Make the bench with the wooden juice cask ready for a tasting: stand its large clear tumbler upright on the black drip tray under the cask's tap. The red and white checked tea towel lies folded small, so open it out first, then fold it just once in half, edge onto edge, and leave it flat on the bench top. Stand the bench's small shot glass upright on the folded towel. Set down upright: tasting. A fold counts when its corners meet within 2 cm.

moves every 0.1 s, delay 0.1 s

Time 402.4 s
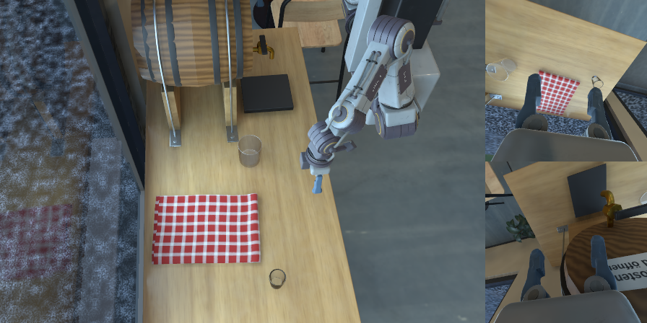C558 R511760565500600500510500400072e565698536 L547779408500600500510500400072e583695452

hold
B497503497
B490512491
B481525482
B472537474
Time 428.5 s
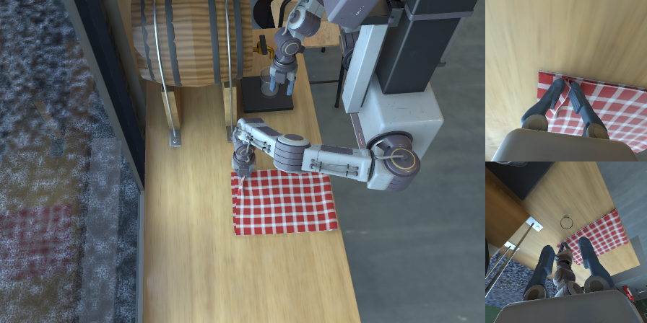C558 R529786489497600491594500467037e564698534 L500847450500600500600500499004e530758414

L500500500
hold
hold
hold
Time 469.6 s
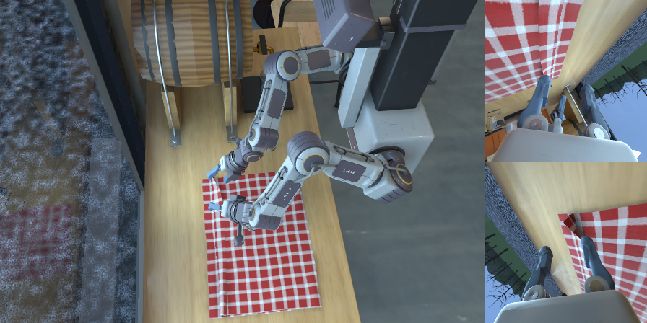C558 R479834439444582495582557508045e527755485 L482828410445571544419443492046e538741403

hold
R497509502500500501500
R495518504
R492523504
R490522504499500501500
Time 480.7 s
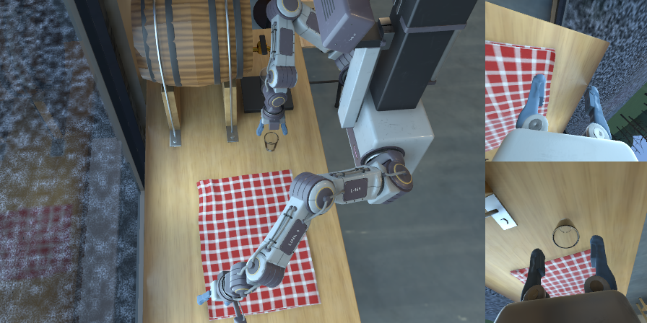C558 R523827478500600495600500504070e529742530 L480818337458591497410458491061e540746379

R500511500
R500522499
R501531498
R501534498
R501533498
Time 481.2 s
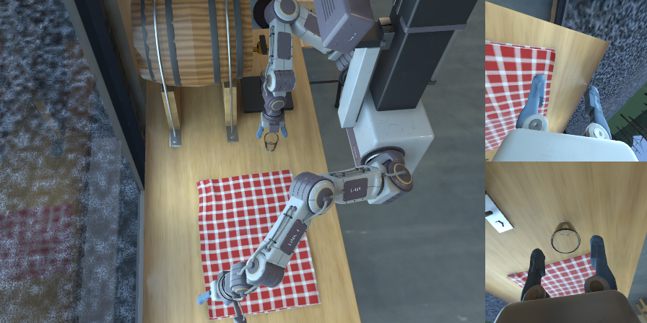C558 R523832478501600495600499504070e527745528 L480818337458591497410458491061e540746380

R500530499e489522492
R500521499
hold
hold
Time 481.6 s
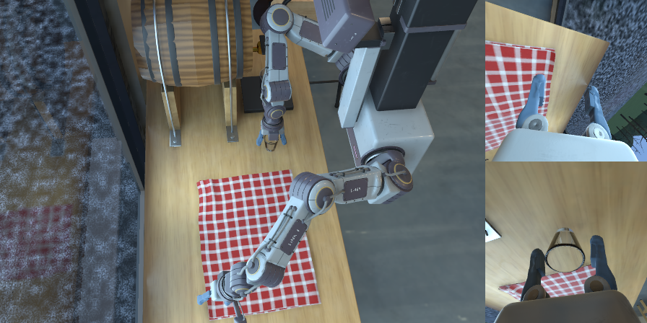C558 R524842477501600495600499504070e524751525 L480818337458591497410458491061e540746380

R500501500500500500470
hold
R500500500
hold
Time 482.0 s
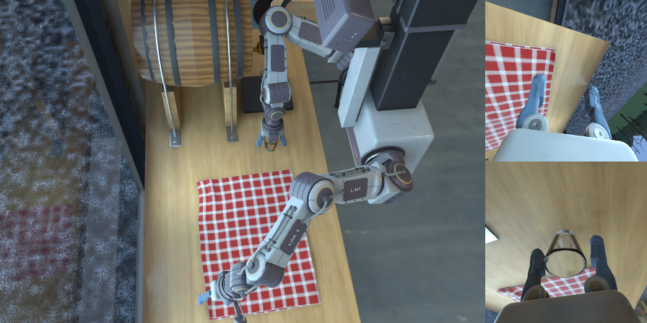C558 R524843477501600495600500504069e523752525 L480818337458591497410458491061e540746379

hold
hold
hold
hold
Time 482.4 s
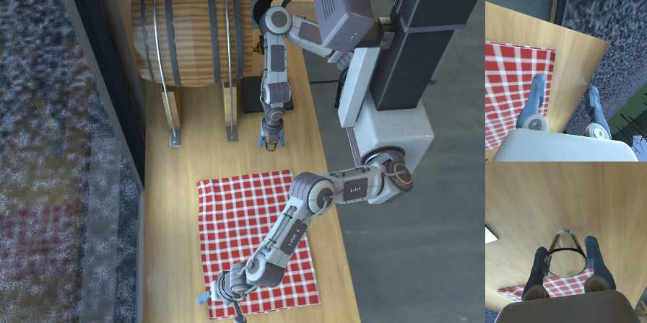C558 R524843477501600495600500504055e523752525 L480818337458591497410458491061e540746379

hold
hold
R500488499
R498475494
R494466480
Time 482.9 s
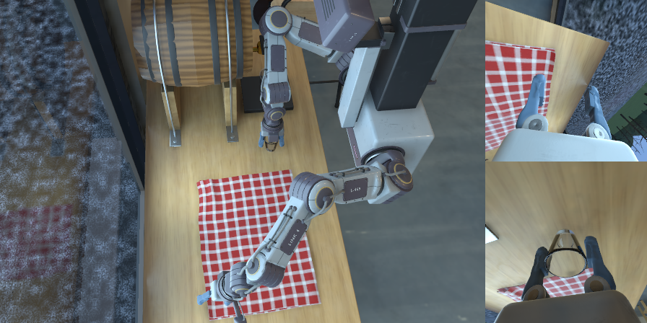C558 R524842477501600495600500504054e523751525 L480818337458591497410458491061e540746379

R488465465
R484475449
R481485439500501500500
R481495434e498507440
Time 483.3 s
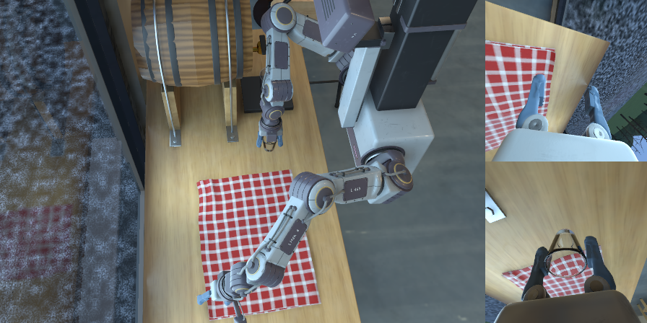C558 R521832469501600495600500504054e525745519 L480818337458591497410458491061e540746380

R480499432
R480501431499501501500
R480502431499502501500
R481506436
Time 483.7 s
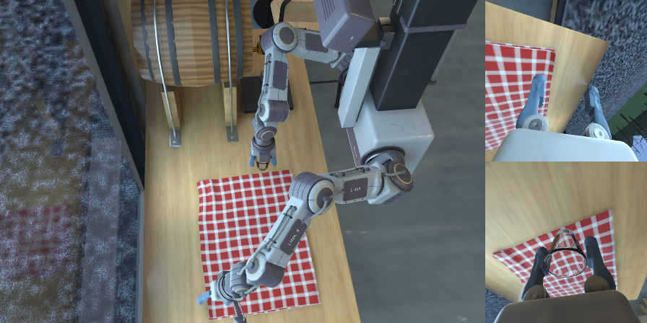C558 R515831448501600496600499503054e525747500 L480818337458591497410458491061e540746380

R483511444
R487517458
R491522471
R494525483e504527480
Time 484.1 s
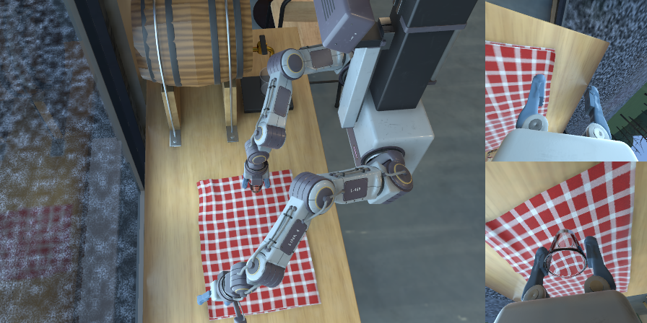C558 R510834430501600495600499502054e530753481 L480818337458591497410458491061e540746380

R496525491500500501515e500529488
R498519496e498524494
hold
hold
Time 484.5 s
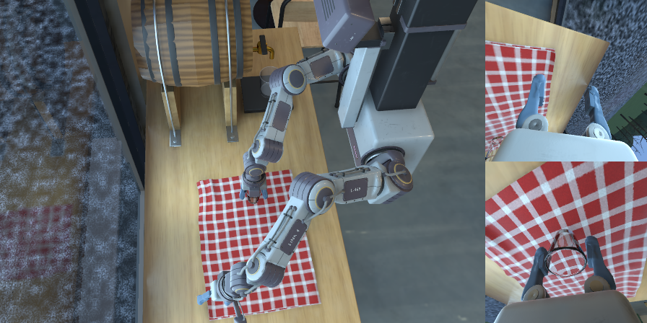C558 R508841426500600495600500502060e531762476 L480818337458591497410458491061e540746380

hold
hold
R500499500
R500491501
R500480501
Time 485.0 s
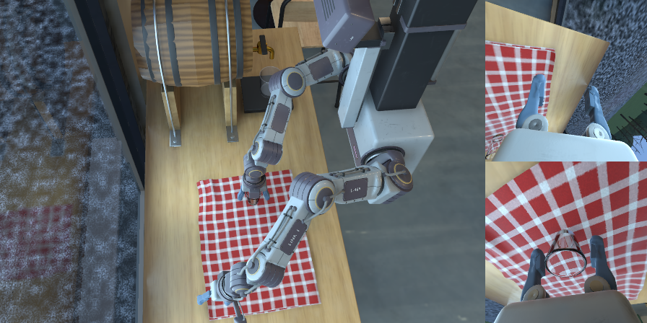C558 R508842426500600495600500502070e531763476 L480818337458591497410458491061e540746379

R500466502
R499455502
R500449503
R500447503
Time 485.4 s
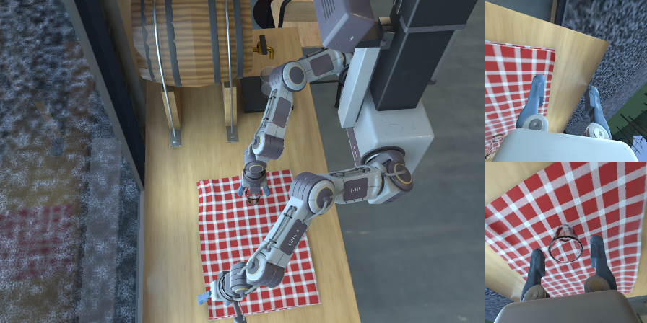C558 R508834426500600495600500502070e531757477 L480818337458591497410458491061e540746379

R501454502
R500463502
R500477501
hold
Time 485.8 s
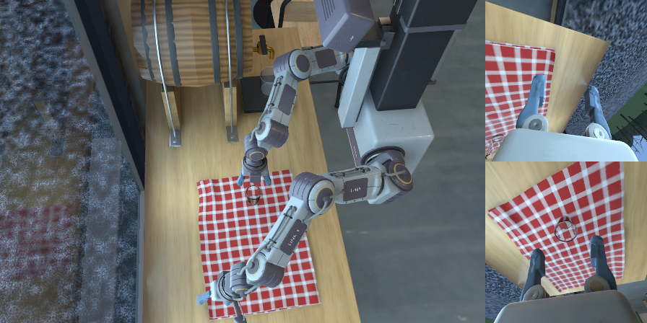C558 R508819427500600495600500502070e534748479 L480818337458591497410458491061e540746379

hold
hold
hold
hold
